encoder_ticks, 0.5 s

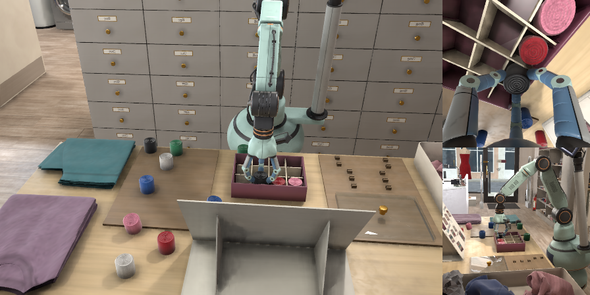R joints 1 9 116 0 44 -2, 392 -10 70, 0 0 -100, 100 1 0, 41, tips 0 -28 146, 25 14 146, -25 15 146. Torso joints 180. Base. Camera 1454 -8 822, -85 -10 -52, -11 99 -1
2064,2152,3370,2050,2549,2023,41,0,-28,146,25,14,146,-25,15,146,180,0,0,2048

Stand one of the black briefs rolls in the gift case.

2065,2153,3369,2050,2548,2022,40,0,-29,146,26,15,146,-27,16,146,180,0,0,2048
